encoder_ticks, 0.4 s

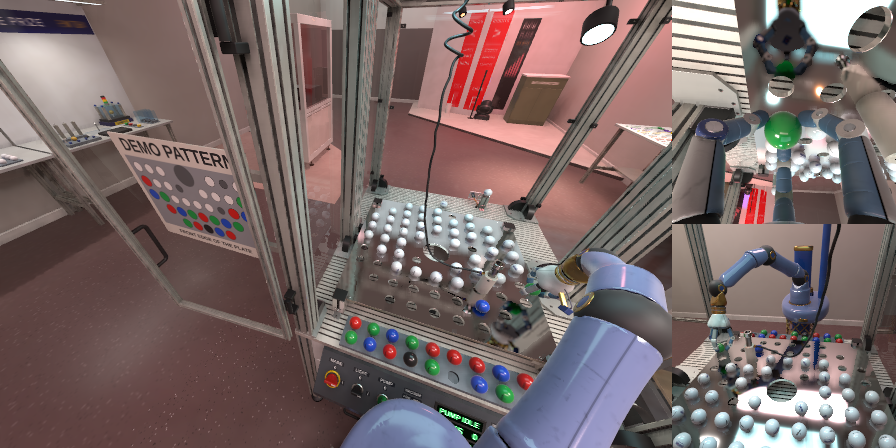R joints 32 56 5 59 10 48 -103, 681 -294 123, 36 2 -93, 35 92 16, 38, tips 0 -28 146, 23 13 146, -22 13 145. Torso joints 543. Base. Head 20 39. Camera 20 180 779, 73 27 -63, 34 -94 0
2410,2689,2101,2715,2167,2590,875,38,0,-28,146,23,13,146,-22,13,145,543,0,0,2048,2277,2491

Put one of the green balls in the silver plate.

2372,2845,2080,2479,2172,2627,971,23,0,-21,144,15,7,142,-14,8,142,543,0,0,2048,2275,2492
